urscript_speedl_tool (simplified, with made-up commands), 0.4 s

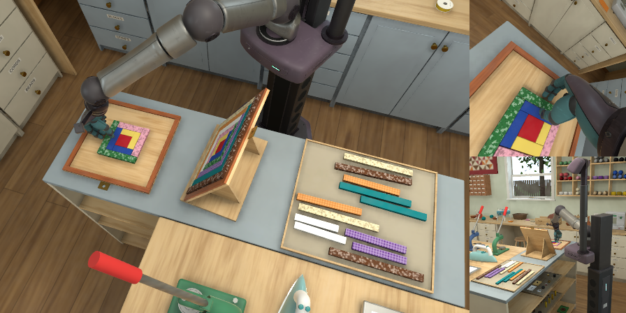R -418 983 582, 29 95 -8, -91 30 28, 26, tips 15 27 125, 24 68 126, 6 67 125, -10 41 66, -21 39 60. Base. Camera 1894, 1 89 45, 100 -1 0

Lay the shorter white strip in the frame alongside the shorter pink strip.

speedl(in_tool([0.013, -0.120, -0.051, -0.03, -0.02, -0.10]), a=5)
rq_move(177)
set_thumb([0.000, -0.005, 0.000])
set_index([0.000, 0.005, 0.000])
set_middle([0.000, 0.005, 0.000])
set_ring([0.000, -0.002, 0.002])
set_little([0.000, 0.000, 0.000])
set_base([0.000, 0.000, 0.000])
